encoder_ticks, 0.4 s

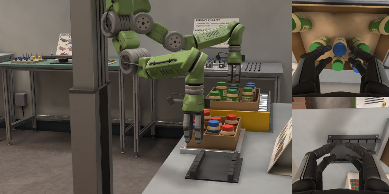R joints 41 -14 40 75 136 125 11, 363 -440 62, 0 -1 -100, 9 100 -1, 24, tips 19 -20 146, 18 20 146, -18 20 146, -18 -20 147. L joints 18 -2 49 58 132 133 17, 509 334 129, 0 -1 -100, 10 99 -1, 44, tips 19 30 146, 18 -30 146, -18 -30 147, -18 30 146. Torso joints 847. Base. Camera 454 -1881 474, -17 97 -19, 99 17 -1
2511,1885,2502,2904,3597,3470,2169,24,19,-20,146,18,20,146,-18,20,146,-18,-20,147,2253,2028,2609,2704,3546,3557,2247,44,19,30,146,18,-30,146,-18,-30,147,-18,30,146,847,0,0,2048

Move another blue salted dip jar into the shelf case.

2511,1885,2502,2903,3596,3470,2170,24,19,-20,146,18,20,146,-18,20,146,-18,-21,146,2251,2031,2591,2708,3559,3536,2263,42,19,28,146,18,-28,146,-18,-27,147,-18,28,146,847,0,0,2048
